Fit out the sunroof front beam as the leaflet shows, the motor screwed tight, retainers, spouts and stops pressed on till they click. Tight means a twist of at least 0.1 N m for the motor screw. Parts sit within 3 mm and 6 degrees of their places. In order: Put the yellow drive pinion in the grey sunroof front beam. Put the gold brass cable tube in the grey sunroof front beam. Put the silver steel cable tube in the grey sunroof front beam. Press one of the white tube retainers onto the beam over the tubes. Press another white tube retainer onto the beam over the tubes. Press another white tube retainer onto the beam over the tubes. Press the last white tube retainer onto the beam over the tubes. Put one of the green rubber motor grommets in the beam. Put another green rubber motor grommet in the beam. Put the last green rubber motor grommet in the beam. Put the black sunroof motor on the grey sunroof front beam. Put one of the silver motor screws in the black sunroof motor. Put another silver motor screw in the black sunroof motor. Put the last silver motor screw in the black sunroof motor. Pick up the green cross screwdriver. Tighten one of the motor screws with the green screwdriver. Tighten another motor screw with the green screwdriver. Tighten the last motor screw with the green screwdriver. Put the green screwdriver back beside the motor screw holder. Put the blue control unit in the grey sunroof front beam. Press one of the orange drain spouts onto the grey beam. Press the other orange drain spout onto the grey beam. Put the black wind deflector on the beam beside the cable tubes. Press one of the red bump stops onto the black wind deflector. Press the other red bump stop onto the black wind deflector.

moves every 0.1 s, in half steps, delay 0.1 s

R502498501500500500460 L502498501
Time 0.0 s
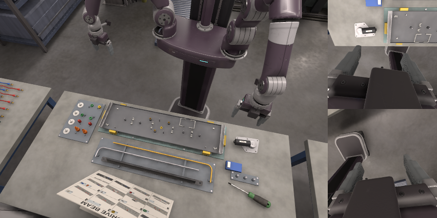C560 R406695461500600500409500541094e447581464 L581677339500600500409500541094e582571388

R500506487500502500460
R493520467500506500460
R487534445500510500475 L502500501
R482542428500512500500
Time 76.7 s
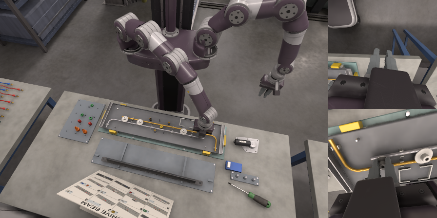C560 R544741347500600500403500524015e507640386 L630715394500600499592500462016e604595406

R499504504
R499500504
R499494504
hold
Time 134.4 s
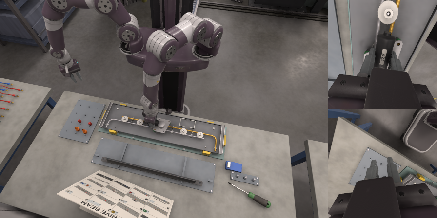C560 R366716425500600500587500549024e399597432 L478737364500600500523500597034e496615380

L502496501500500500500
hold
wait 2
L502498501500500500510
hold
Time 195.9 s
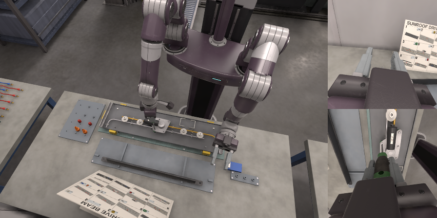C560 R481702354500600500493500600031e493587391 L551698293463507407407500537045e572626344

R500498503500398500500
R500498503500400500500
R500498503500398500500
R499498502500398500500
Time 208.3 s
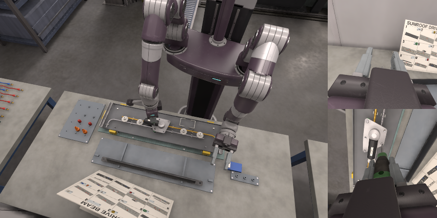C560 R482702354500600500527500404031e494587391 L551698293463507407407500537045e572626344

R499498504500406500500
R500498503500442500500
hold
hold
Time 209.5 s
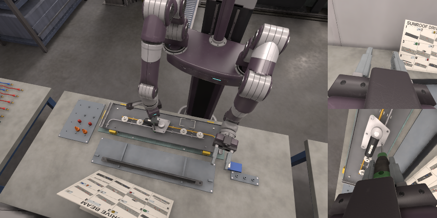C560 R481703354500600500528500404031e493588391 L552698293463507407407500537045e572626344

R499502502500604500500
R499502502500606500500
R500502503499604502500
R500502503499604502500
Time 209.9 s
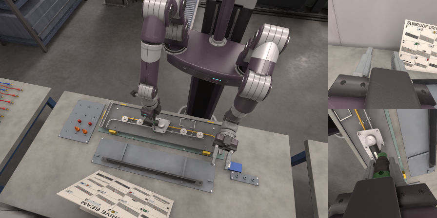C560 R481703354500600500451501413031e493588391 L552698293463507407407500537045e572626344

R500502503499604502500
R499502502500604500500
R499502502500604500500
R500502503499606502500
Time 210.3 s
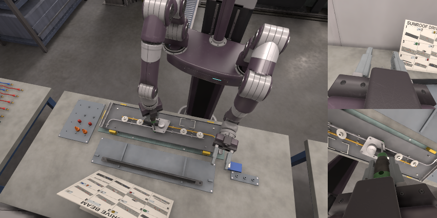C560 R481703354501600501403501474031e493588391 L552698293463507407407500537045e572626344

R500502503499606502500
R500502503499604502500
R500502503499604502500
R500502503499604502500
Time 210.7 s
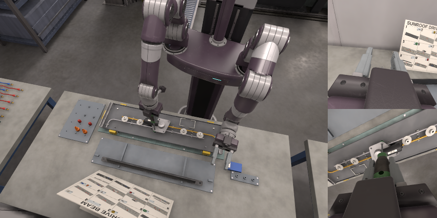C560 R481703354500600500414500552031e493588391 L552698293463507407407500537045e572626344

R500502500499604502500
R500502500499604502500
R499502502499606502500
R500502503499606502500
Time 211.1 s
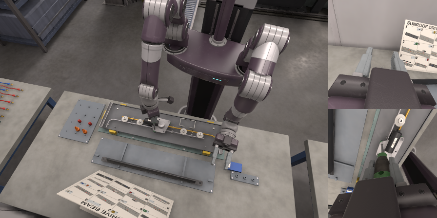C560 R482703354500600500478500597031e493588391 L552698293463507407407500537045e572626344

R500502503499604502500
R499502502499602502500
R499500502500594500500
R499498502
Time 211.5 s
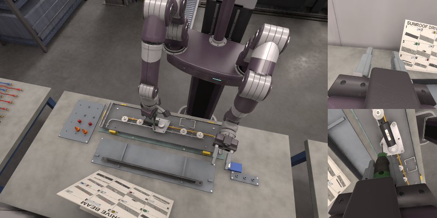C560 R481703354500600500553500585031e493588391 L552698293463507407407500537045e572626344

R500494503499496502500
R500492503499448502500
R500494503500414500500
R500498503500400500500
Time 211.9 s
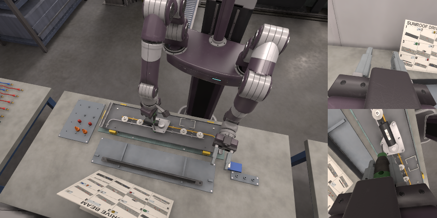C560 R481702354500600500541500591031e493587392 L551698293463507407407500537045e572626344

R499500502500400500500
R500498503500398500500
R500498503500398500500
R500498503500398500500
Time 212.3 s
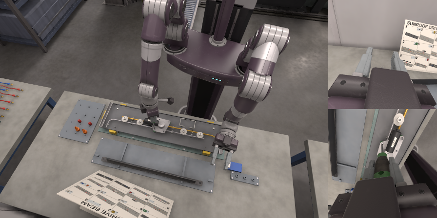C560 R481702354500600500464500593031e493587392 L551698293463507407407500537045e572626344

R500498503501400498500
R500498503500400500500
R499498502500398500500
R502498501500398500500
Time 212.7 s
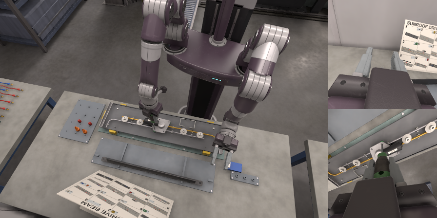C560 R481702354500600500409500541031e493587392 L551698293463507407407500537045e572626344

R502498501500398500500
R500498503500398500500
R499498502500398500500
R499498502500398500500
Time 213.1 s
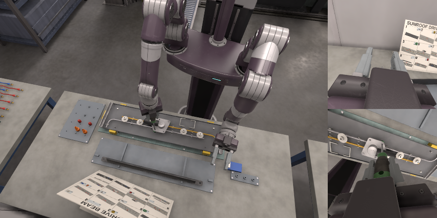C560 R481702354500600500407500465031e493587392 L551698293463507407407500537045e572626344

R502498501500398500500
R502498501500400500500
R502498501500400500500
R500498503500398500500
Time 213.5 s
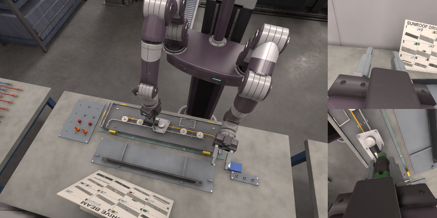C560 R481702354500600500459500409031e493588391 L551698293463507407407500537045e572626344

R500498503500398500500
R500498503498398499500
R500498503498400499500
R500498503500400500500
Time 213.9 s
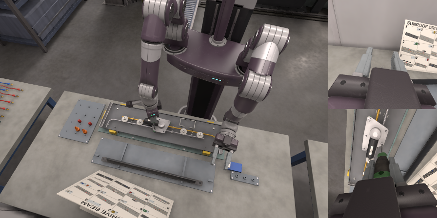C560 R481702354500600500536500407031e493588391 L551698293463507407407500537045e572626344

R502498501500406500500
R502502501500440500500
R502504501500486500500
R500504503500542500500
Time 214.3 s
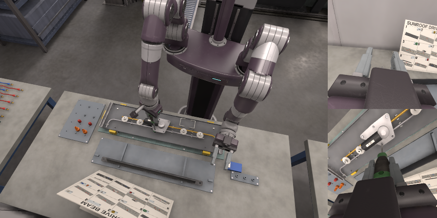C560 R481703354500600500579500439031e493588391 L552698293463507407407500537045e572626344

R500502503500586500500
R500502503500602500500
R500502503500604500500
R500502503500604500500
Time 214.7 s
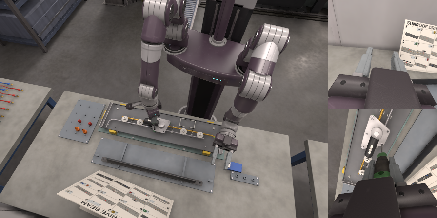C560 R481703354500600500528500404031e493588391 L552698293463507407407500537045e572626344

R500502503499606502500
R500502503499606502500
R499502502500604500500
R499502502500606500500
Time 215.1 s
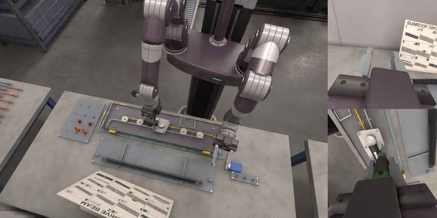C560 R481703354500600500451500413031e493588391 L552698293463507407407500537045e572626344

R500502503499606502500
R500502503499606502500
R500502503499604502500
R500502503499604502500
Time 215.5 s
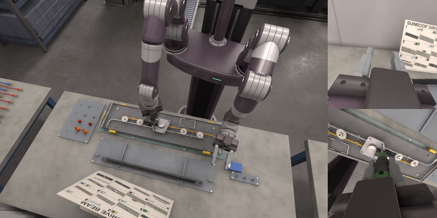C560 R481703354500600501403500474031e493588391 L552698293463507407407500537045e572626344

R500502503499606502500
R499502502499606502500
R499502502499606502500
R500502503499606502500
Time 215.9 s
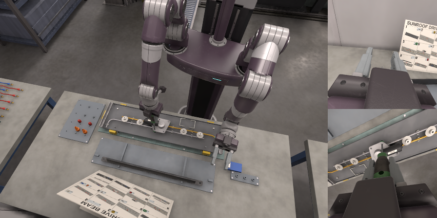C560 R481703354500600501414500551031e493588391 L552698293463507407407500537045e572626344

R500502503499606502500
R499502502499606502500
R499502502499604502500
R500502503499606502500
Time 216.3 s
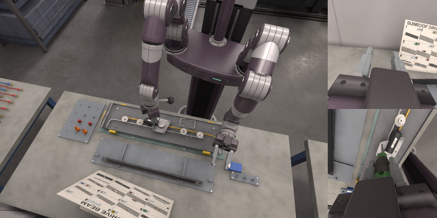C560 R482703354500600501477499597031e493588391 L552698293463507407407500537045e572626344

R500502503499606502500
R499502502499606502500
R499502502499598502500
R500502503500562500500
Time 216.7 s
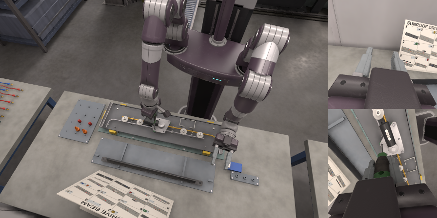C560 R482703354500600501553500585031e493588391 L552698293463507407407500537045e572626344

hold
hold
hold
R499498504500492500500
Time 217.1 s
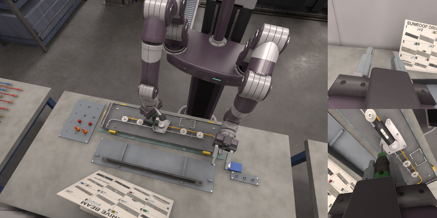C560 R482703354500600500567500574031e493588391 L551698293463507407407500537045e572626344

R498494506500476500500
R498494506500444500500
R498496503500414500500
R499496502500402500500
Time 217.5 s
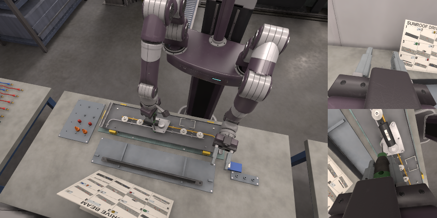C560 R481703354500600500541500591031e493588392 L551698293463507407407500537045e572626344

R499498502500400500500
R499498502500398500500
R499498502500398500500
R500498500500400500500
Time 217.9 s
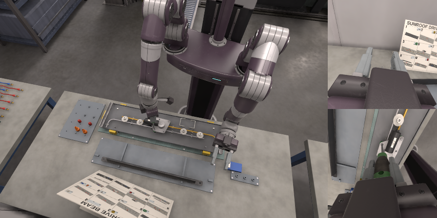C560 R481702354500600500464500593031e493588392 L551698293463507407407500537045e572626344

R502498501500400500500
R502498501500398500500
R502498501500398500500
R502498501500400500500
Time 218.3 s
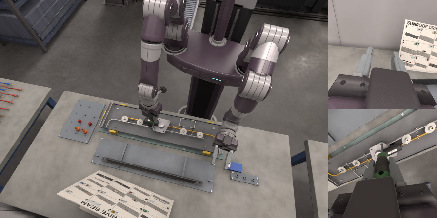C560 R481702354500600500409500541031e493588392 L551698293463507407407500537045e572626344

R502498501500398500500
R502498501500398500500
R502500501500400500500
R502498501500398500500
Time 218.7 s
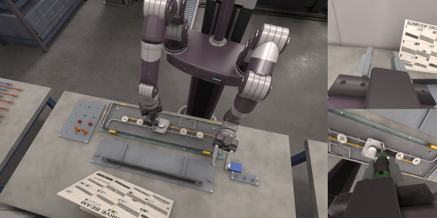C560 R481702353500600500406500465031e493588391 L551698293463507407407500537045e572626344

R502498501500398500500
R503498502500398500500
R503498502500398500500
R502498501500400497500
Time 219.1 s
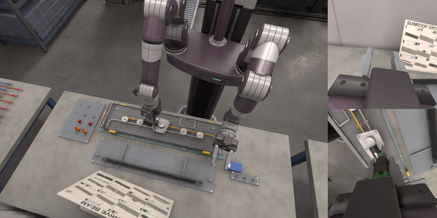C560 R482702353500600500460500409031e494588391 L551698293463507407407500537045e572626344

R500498503500400497500
R502498504500400500500
R502498504500398500500
R502498504500398500500
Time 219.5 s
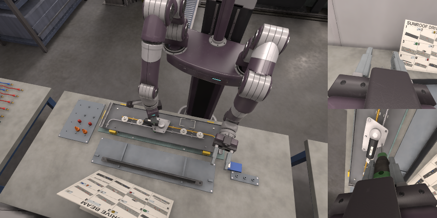C560 R482702354500600500535500406031e493588391 L551698293463507407407500537045e572626344

R501500506498406499500
R500502503498442499500
R500504503500488500500
R502504501500540500500
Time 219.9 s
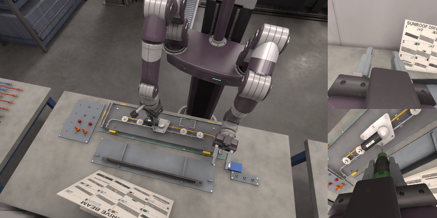C560 R482703354500600500579500438031e494588391 L551698293463507407407500537045e572626344

R502502501500584500500
R500502500501602498500
R500502500498604499500
R500502503498606499500
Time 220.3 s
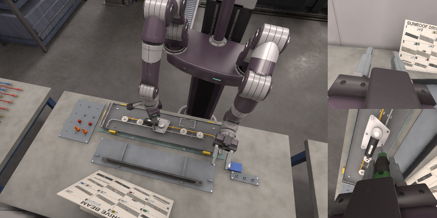C560 R481703354500600501528501404031e493588391 L552698293463507407407500537045e572626344

R500502500498606499500
R500502500500604500500
R500502500500604500500
R499502502497604500500
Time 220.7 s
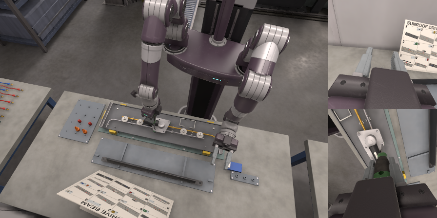C560 R481703354500600501451501413031e493588391 L552698293463507407407500537045e572626344

R499502502497606500500
R499502502499606502500
R499502502499606502500
R499502502499604502500
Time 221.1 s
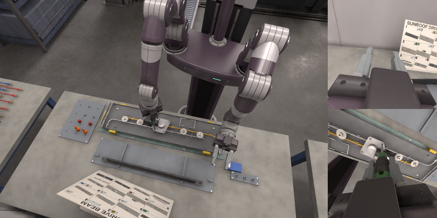C560 R481703354500600500403500475031e493588391 L552698293463507407407500537045e572626344

R500502503499604502500
R499502504499606502500
R499502504499606502500
R500502503499606502500
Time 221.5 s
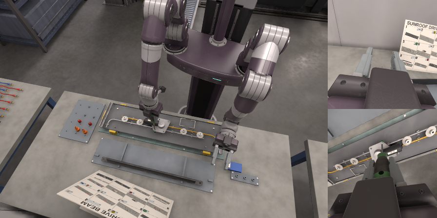C560 R481703354500600500414500552031e493588391 L552698293463507407407500537045e572626344

R500502503502604501500
R500502503500604500500
R500502503499606502500
R500502503499606502500
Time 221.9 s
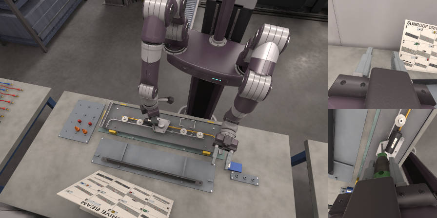C560 R481703354500600500477500597031e493588391 L552698293463507407407500537045e572626344

R500502503500606500500
R500502503500606500500
R500500503500596500500
R500498503
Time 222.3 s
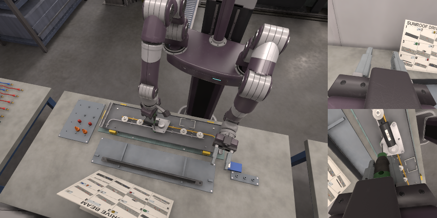C560 R481703354500600500553500585031e493588391 L551698293463507407407500537045e572626344

R500494503500498500500
R499494504500448500500
R498496503500414500500
R499498502500402500500
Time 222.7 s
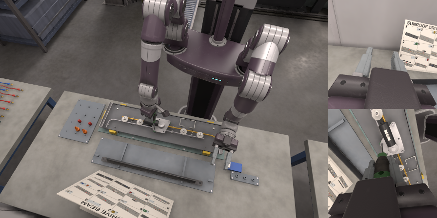C560 R481703354500600500540500591031e493588392 L551698293463507407407500537045e572626344

R499498502500400500500
R499498502500398500500
R500498500500398500500
R500498500500400500500
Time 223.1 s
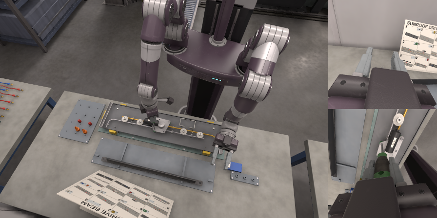C560 R481703354501600500464500593031e493588392 L551698293463507407407500537045e572626344

R500498500500398500500
R500498500499398502500
R500498500499398502500
R500498500500398500500
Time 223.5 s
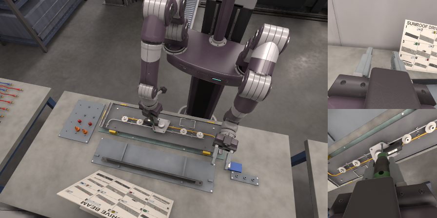C560 R481703354500600500409500541031e493588391 L552698293463507407407500537045e572626344

R500498500500398500500
R502498501500398500500
R503498502500398500500
R503498502498398499500
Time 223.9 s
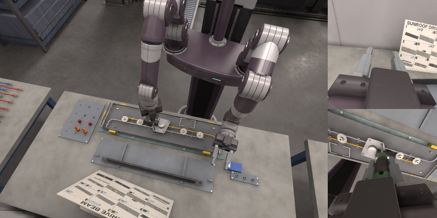C560 R481703353500600500407500464031e493588391 L551698293463507407407500537045e572626344

R502498501498400499500
R502498501500400500500
R502498501500398500500
R502498504500396500500
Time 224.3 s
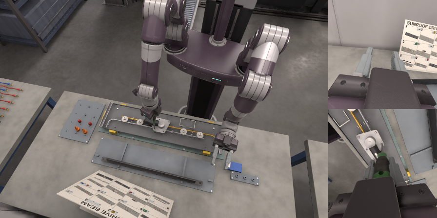C560 R481703353500600500459500409031e493588391 L551698293463507407407500537045e572626344

R502498504498398499500
R502498504498400499500
R502498504500400500500
R500498503500398500500
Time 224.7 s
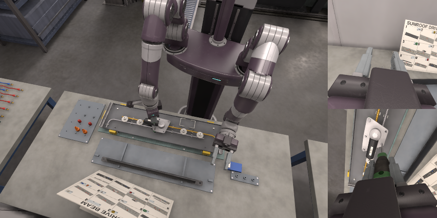C560 R482703354500600500535500406031e493588391 L551698293463507407407500537045e572626344

R500498503500404500500
R500498503500442500500
hold
R500498503500498500500
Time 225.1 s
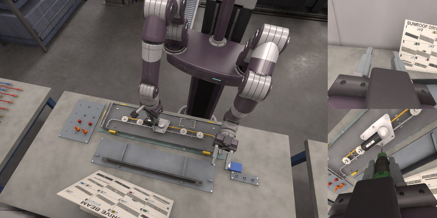C560 R482703354500600500579500439031e494588391 L551698293463507407407500537045e572626344

hold
hold
R499502502
R499506502498506499500
R500504503498544499500
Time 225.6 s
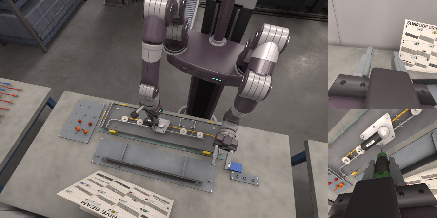C560 R481703354500600500579500439031e494588391 L552698293463507407407500537045e572626344

R500502503500586500500
R500502500500602500500
R500502500500604500500
R500502503500606500500
